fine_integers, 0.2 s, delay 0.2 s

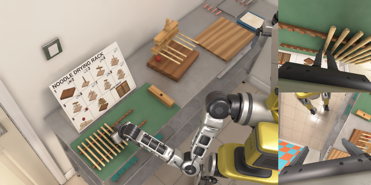R 340 29 445, 0 0 -100, 0 100 0, 110. L 33 646 42, 33 47 -82, -82 57 0, 16. Base. Camera -570 427 1253, 58 10 -81, 17 -99 0
34007,2872,44486,-2,31414,9,11000,3350,64619,4214,-11937,22756,3767,1646,0,0,0

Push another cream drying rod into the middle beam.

34009,2876,44485,-1,31414,7,11000,3360,64535,2900,-11965,22842,3805,1676,-2,2,1
